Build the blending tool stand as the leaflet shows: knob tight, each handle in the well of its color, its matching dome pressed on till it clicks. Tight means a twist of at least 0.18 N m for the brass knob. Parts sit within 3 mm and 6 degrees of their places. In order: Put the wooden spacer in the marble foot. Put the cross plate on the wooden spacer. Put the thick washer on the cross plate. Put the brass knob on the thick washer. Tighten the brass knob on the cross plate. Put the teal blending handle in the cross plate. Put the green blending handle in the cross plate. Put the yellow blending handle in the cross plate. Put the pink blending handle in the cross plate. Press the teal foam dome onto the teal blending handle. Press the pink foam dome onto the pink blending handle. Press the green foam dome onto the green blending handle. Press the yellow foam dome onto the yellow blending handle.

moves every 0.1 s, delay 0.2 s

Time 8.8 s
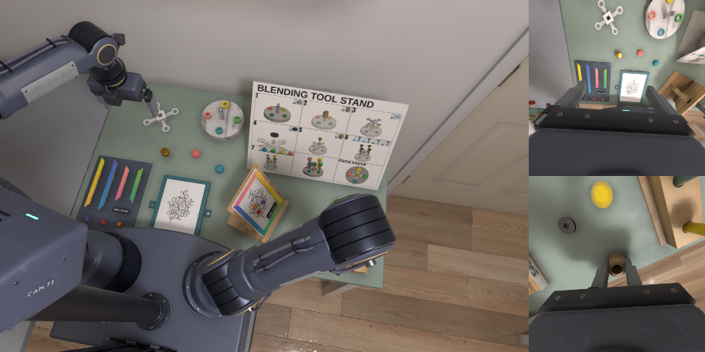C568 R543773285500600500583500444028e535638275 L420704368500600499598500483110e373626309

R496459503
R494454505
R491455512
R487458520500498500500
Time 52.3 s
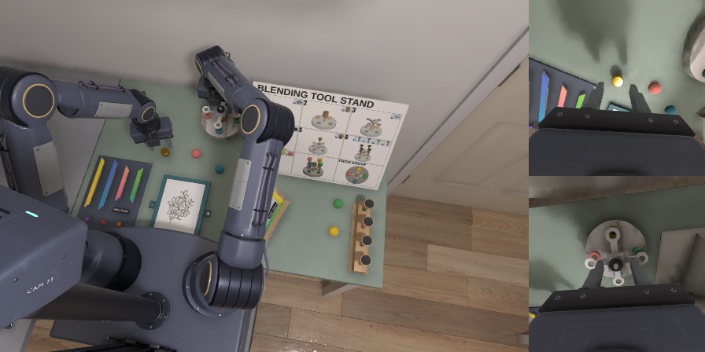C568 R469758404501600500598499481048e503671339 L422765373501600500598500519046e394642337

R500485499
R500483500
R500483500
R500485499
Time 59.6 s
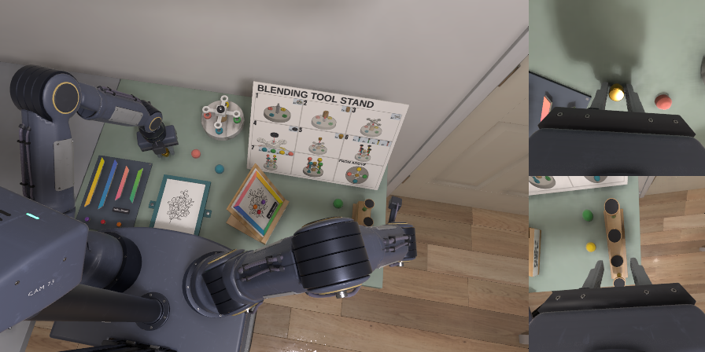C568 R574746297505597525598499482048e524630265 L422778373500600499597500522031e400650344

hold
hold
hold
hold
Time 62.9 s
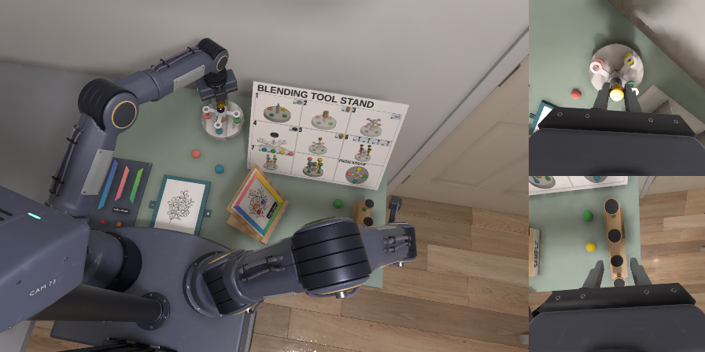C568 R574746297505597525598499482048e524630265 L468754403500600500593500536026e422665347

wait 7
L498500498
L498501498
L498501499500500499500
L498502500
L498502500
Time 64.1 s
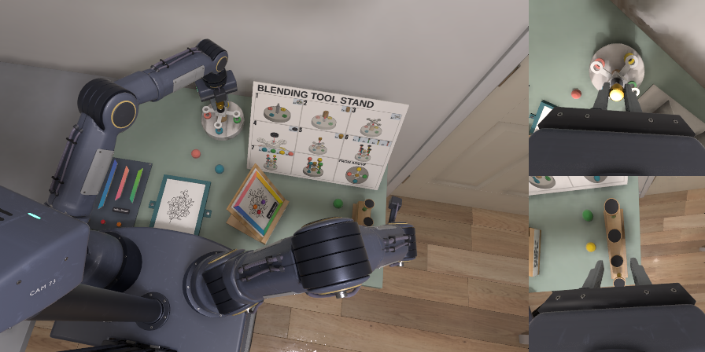C568 R574746297505597525598499482048e524630265 L468755403500600500593500536026e422665347

L499503499
L499502499
L499502499
hold
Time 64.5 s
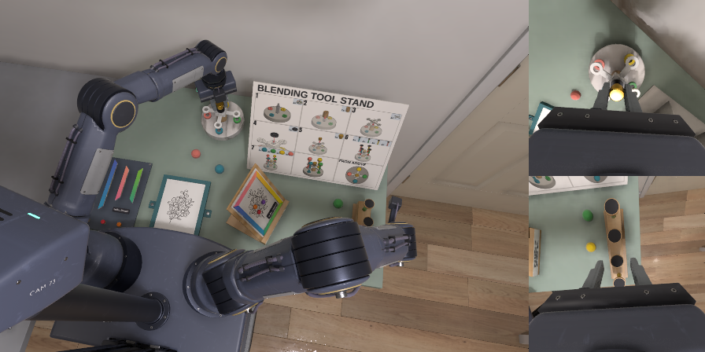C568 R574746297505597525598499482048e524630265 L468756403501600500593499536026e422666347

L499501499
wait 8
L499501498
L499501498500504500500
L499501498500510500500
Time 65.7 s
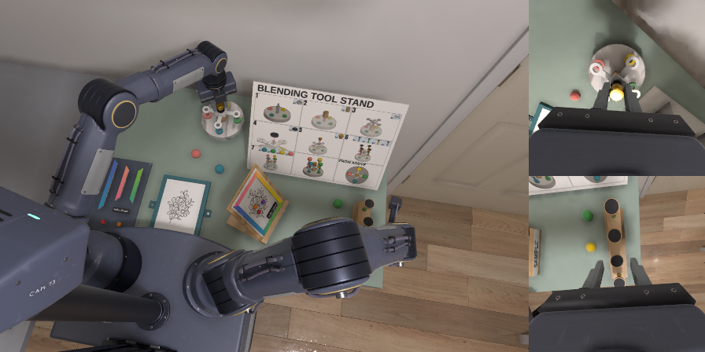C568 R574746297505597525598499482048e524630265 L468757403501600500593500536026e422666348

L499501498500519500500
L499501498500527500500
L499501498500531500500
L499501498499533500500
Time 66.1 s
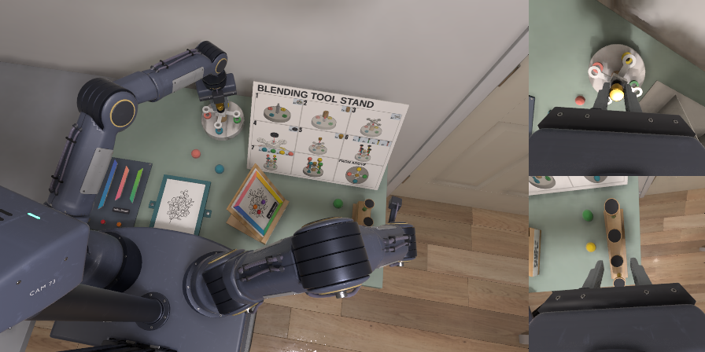C568 R574746297505597525598499482048e524630265 L468757403500600500598500517026e421666348

L498501498499534500500
L498501498500535500500
L498501498500533500500
L498501498500533500500
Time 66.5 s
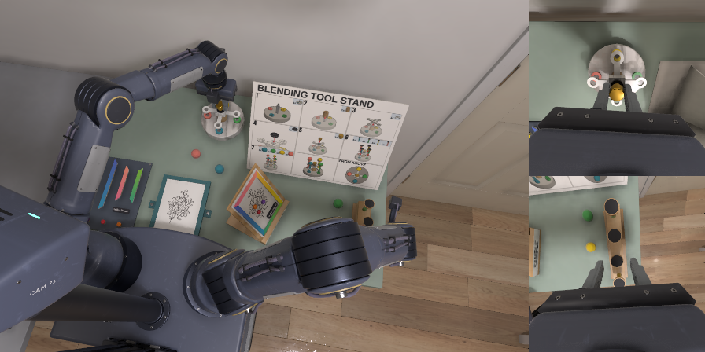C568 R574746297505597525598499482048e524630265 L468757403500600500593500463026e419667350

L498501498500534500500
L498501498500534500500
L498501498500534500500
L497501498500534500500
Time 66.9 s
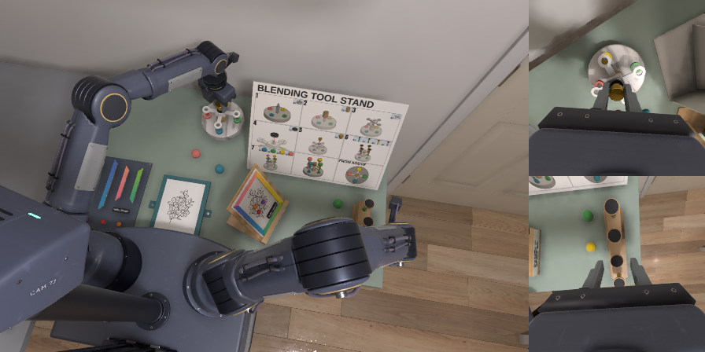C568 R574746297505597525598499482048e524630265 L468757403500600500570500429026e417668351

L497501498500534501500
L497501498500534501500
L497501499500533500500
L497501499500534500500
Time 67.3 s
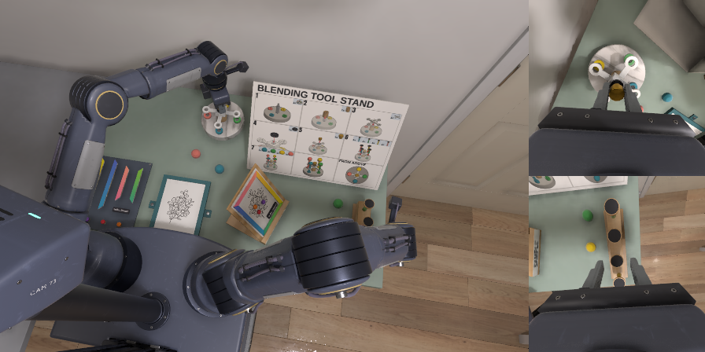C568 R574746297505597525598499482048e524630265 L468757403500600500528500404026e415669352

L497501499500534500500
L497501499500534501500
L497501499500534501500
L497501500500534500500
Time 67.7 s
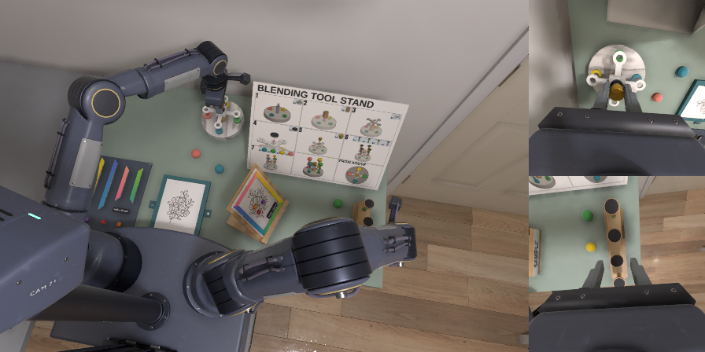C568 R574746297505597525598499482048e524630265 L468757403500600500480500402026e413670354

L497501500500533500500
L497501500500534500500
L497501500500532500500
L497501500500530500500e494506504
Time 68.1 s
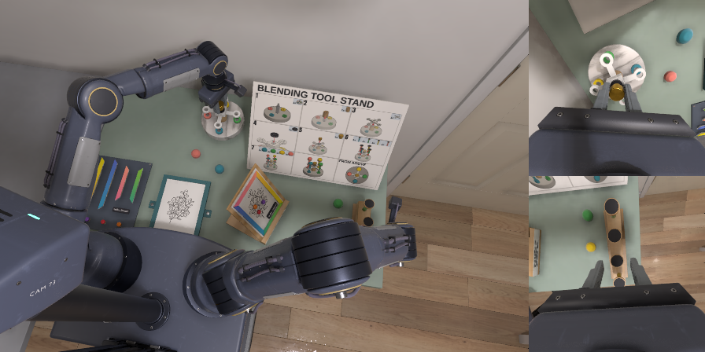C568 R574746297505597525598499482048e524630265 L468757403500600500431500427026e411672355

L497501500500523500500
L497501500500514500500
L497501500501508500500
hold
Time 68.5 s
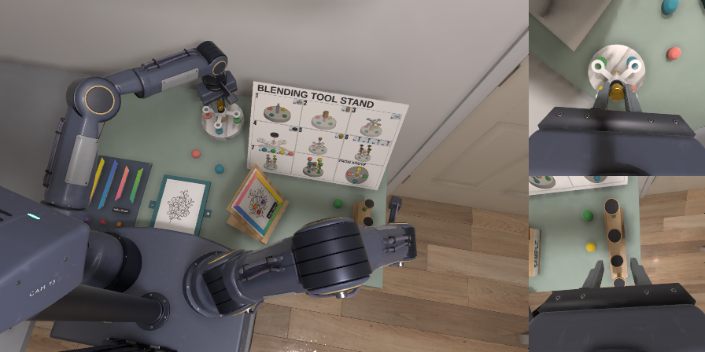C568 R574746297505597525598499482048e524630265 L468757403500600500412500452026e409673356

hold
L497500500500500500500
hold
L497499501
hold
L497498501
hold
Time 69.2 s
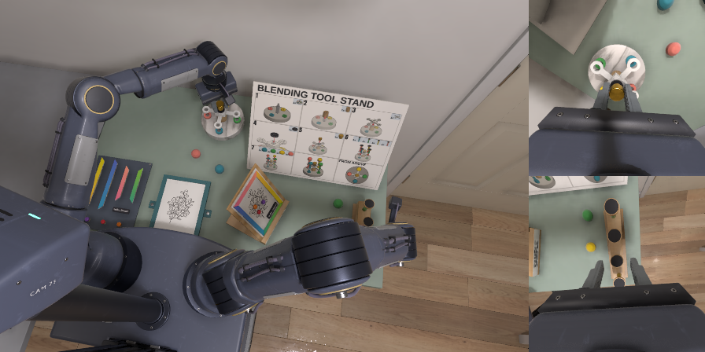C568 R574746297505597525598499482048e524630265 L468757403500600499410500456026e409673357

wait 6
L497498501500500500515
hold
hold
hold
hold
hold
L500500499
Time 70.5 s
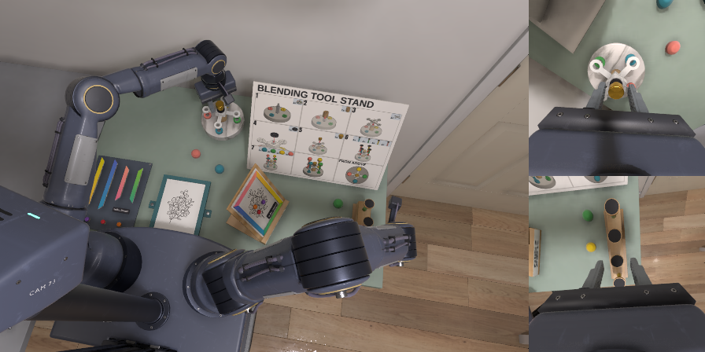C568 R574746297505597525598499482048e524630265 L467756404500600500410500456041e409673357

L500502499
L499502499
L499502499
L499502499501496500500
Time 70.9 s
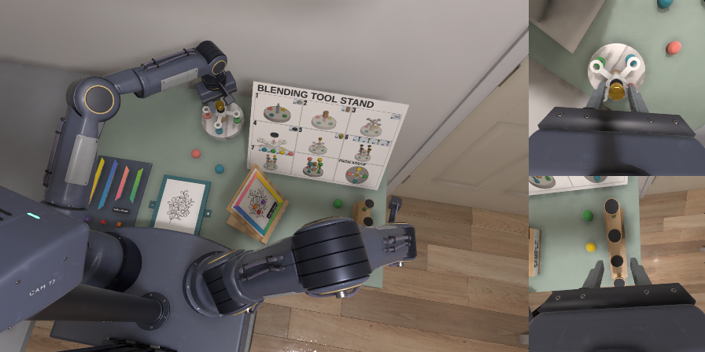C568 R574746297505597525598499482048e524630265 L468757404500600500410500456041e409673357

L499501499501490500500
L499499500500480500500
L499499499500467500500
L499499499500457500500
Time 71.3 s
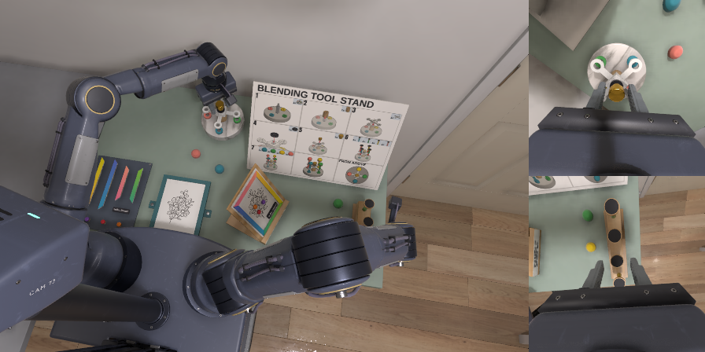C568 R574746297505597525598499482048e524630265 L468758404500600500418500443041e410673356

L499498499500451500500
L499498499500450500500
L499499499500450500500
L499499499500450500500
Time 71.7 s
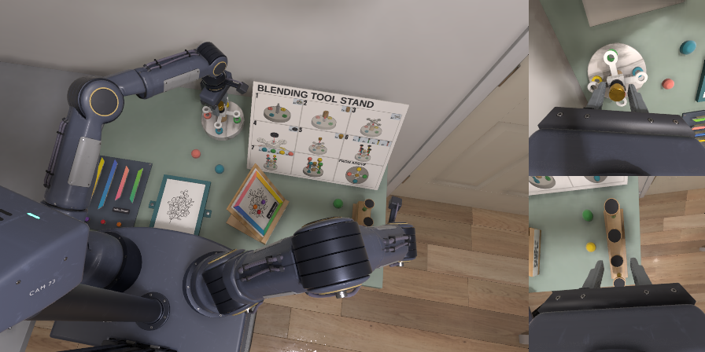C568 R574746297505597525598499482048e524630265 L468758404500600500472500404041e413671354

L499499499500450500500
L499499499500449500500
L499499499500449500500e505498497
L498499500500450500500
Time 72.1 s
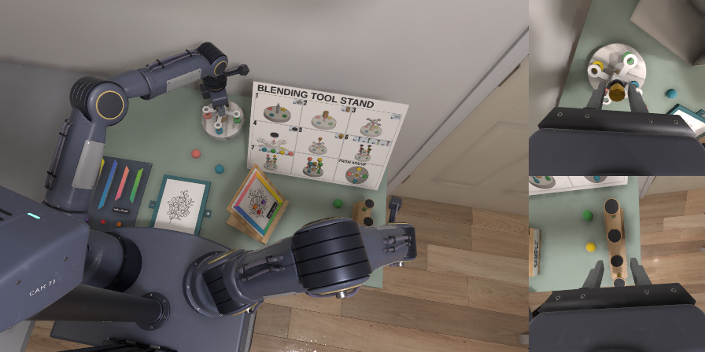C568 R574746297505597525598499482048e524630265 L468758403500600500535500406041e415669353

L498499500500449500500
L499500499500451500500
L499500499500450500500
L499500499500450500500
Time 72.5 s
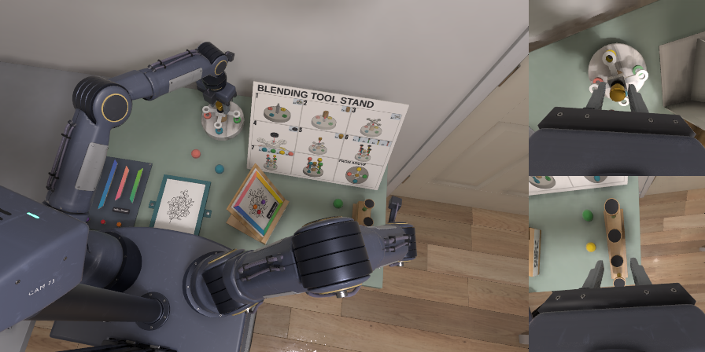C568 R574746297505597525598499482048e524630265 L467758403500600499589500454041e418668351

L500499499500452500500
L500499499500459500500
L499499499500470500500
L498499499500483500500
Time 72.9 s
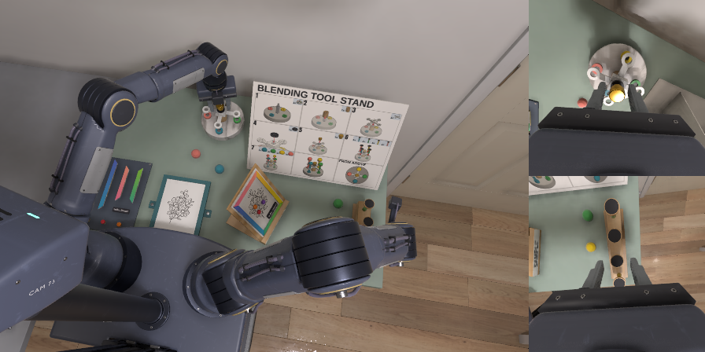C568 R574746297505597525598499482048e524630265 L468758403500600499597500523041e421667349

L499499499501492500500
L499499499
hold
L499499499500501499497
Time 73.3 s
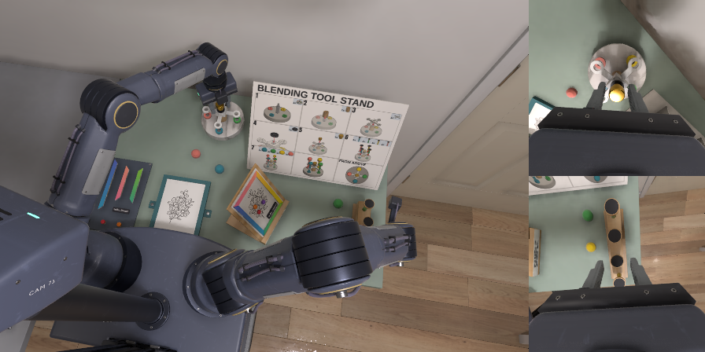C568 R574746297505597525598499482048e524630265 L468758403500600500589500545041e423666347

hold
hold
hold
L499499499500500500497
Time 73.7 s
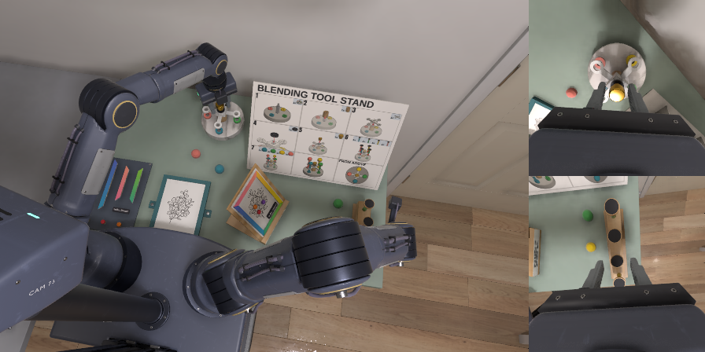C568 R574746297505597525598499482048e524630265 L468758403501600500590499544041e422666347

hold
L499500499500500500497
hold
L499499500500500500497
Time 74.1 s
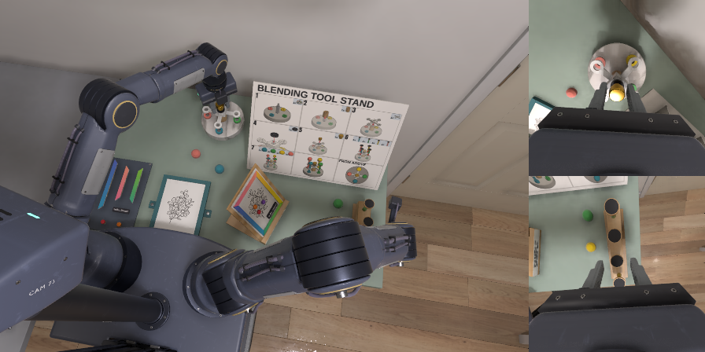C568 R574746297505597525598499482048e524630265 L468758403501600500590500544032e423666347

hold
L498499499500500500497
hold
L499499499500500500497
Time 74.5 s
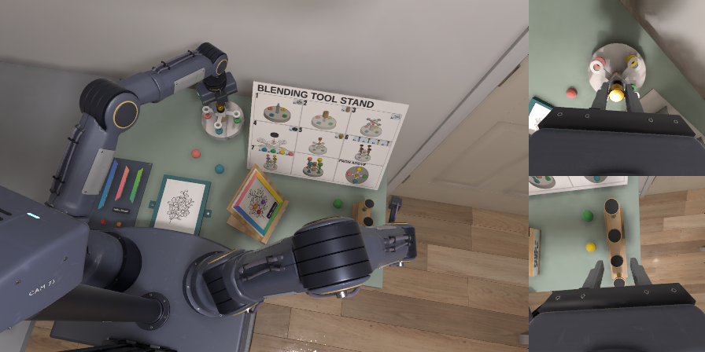C568 R574746297505597525598499482048e524630265 L468758403500600500590500544027e423666348

hold
L499499499500500500497
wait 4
L498499499
hold
hold
hold
L498500498500501500500
L498500498500506500500
L498500498500512500500
L498500498500523500500
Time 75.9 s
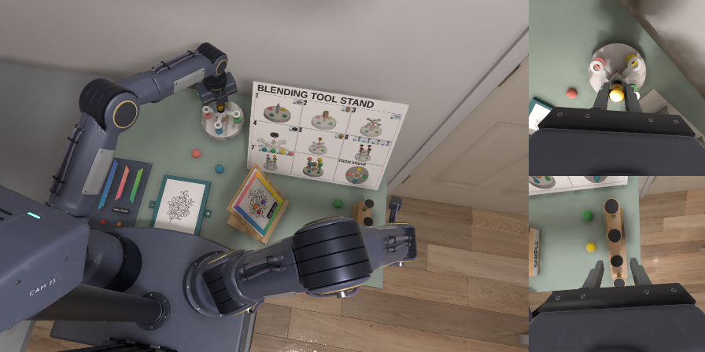C568 R574746297505597525598499482048e524630265 L468758403501600500591500541026e422666348

L498500498500532500500
L498500498500538500500
L498500498500540500500
L498499498500542500500
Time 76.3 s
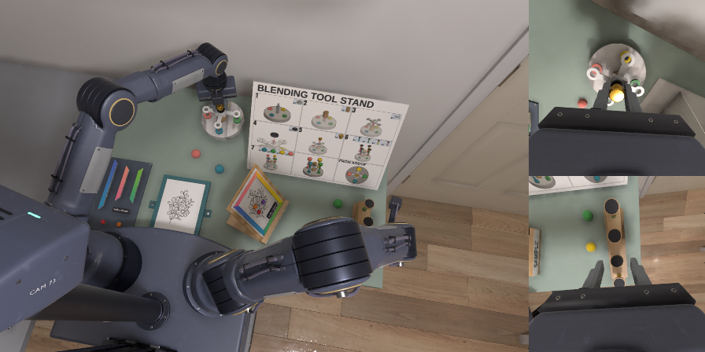C568 R574746297505597525598499482048e524630265 L468758403500600500600500501026e420666349

L498499498499541500500
L498499498499542500500
L498499498500541500500
L498499498500542500500
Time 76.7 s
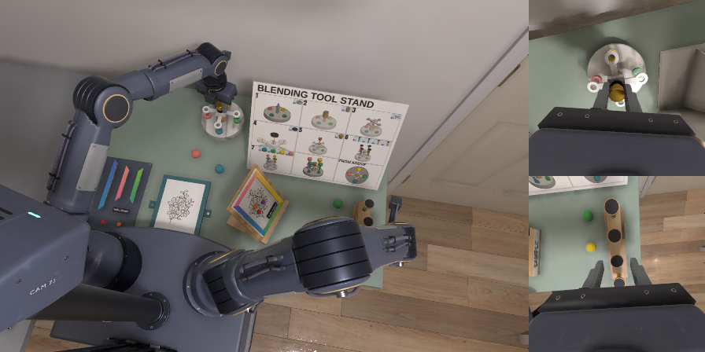C568 R574746297505597525598499482048e524630265 L468758403500600499583499444026e417668351

L498499498500542500500
L498499499500541500500
L498499499500542500500
L498499499500541500500
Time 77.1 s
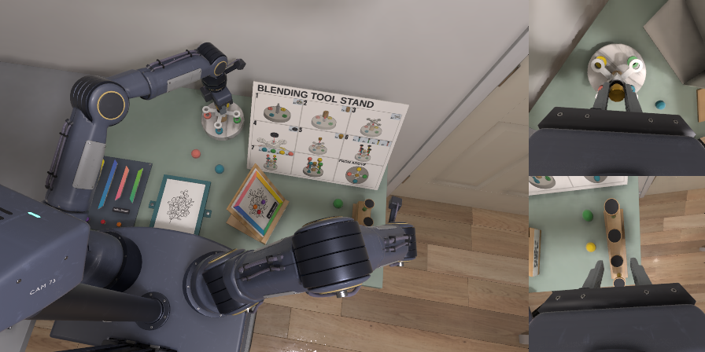C568 R574746297505597525598499482048e524630265 L468758403500600500537500407026e415669353

L498499499500541500500
L498499499500542500500
L498499499500542500500
L498499499500541500500
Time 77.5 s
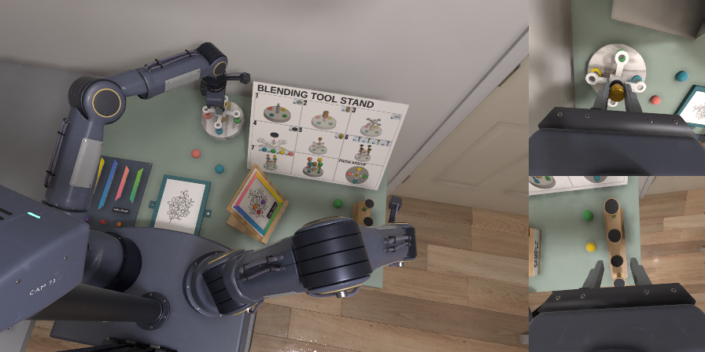C568 R574746297505597525598499482048e524630265 L468758403500600500486500401026e413670354

L498499499500541500500
L498499499500540500500
L498499498500538500500
L498499499500528500500e493507504
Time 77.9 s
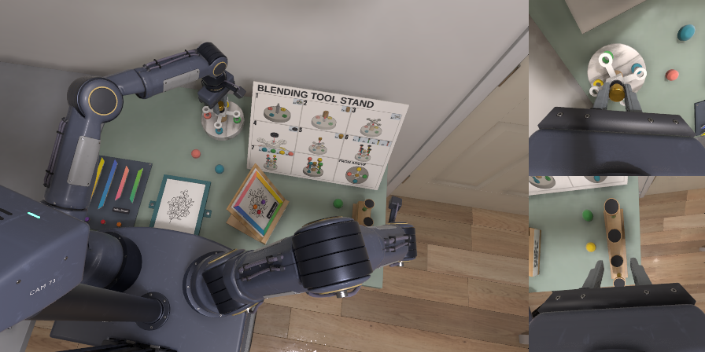C568 R574746297505597525598499482048e524630265 L468758403500600500432500426026e411672356

L498499499500519500500
L498499499500509500500
hold
hold
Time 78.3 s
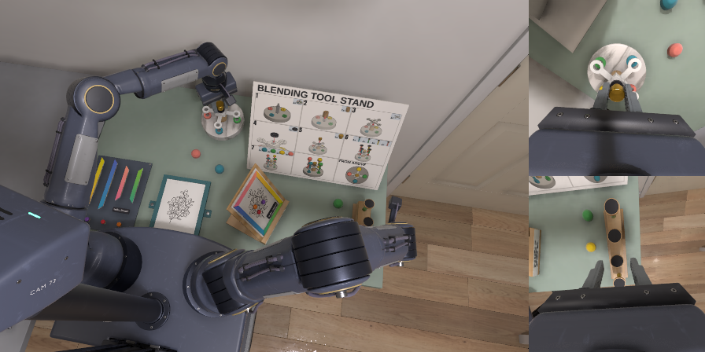C568 R574746297505597525598499482048e524630265 L468758403500600500410500456026e409674357

L498499499500500500512
hold
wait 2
L499499499
hold
